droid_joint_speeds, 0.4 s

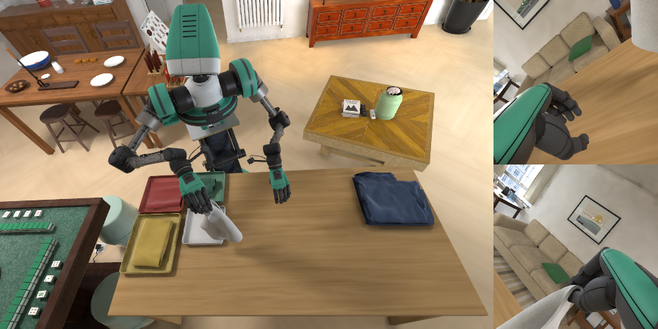R joints 68 53 -49 113 30 -59 50, 618 -178 391, 59 8 -80, 80 10 59, 0, tips 15 38 125, 20 51 126, 4 48 126, -12 47 122, -28 49 110. L joints 31 26 -30 108 18 -68 24, 568 112 154, 24 -6 -97, -94 23 -24, 30, tips 15 -24 124, 21 -69 125, 4 -69 125, -12 -70 121, -27 -72 109. Torso joints 289. Base. Camera 1047 -147 1108, -59 18 -79, 40 91 -9

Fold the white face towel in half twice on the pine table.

[0.11, -0.18, -0.02, 0.06, -0.07, -0.28, 0.06, 1.00, 0.000, 0.000, 0.000, 0.000, 0.000, 0.000, 0.000, 0.000, 0.000, 0.000, 0.000, 0.000, 0.000, 0.000, 0.000, 0.00, 0.00, 0.00, 0.00, 0.00, 0.00, 0.00, 0.69, 0.000, 0.000, 0.000, 0.000, 0.000, 0.000, 0.000, 0.000, 0.000, 0.000, 0.000, 0.000, 0.000, 0.000, 0.000, 0.000, 0.000, 0.000, 0.000]
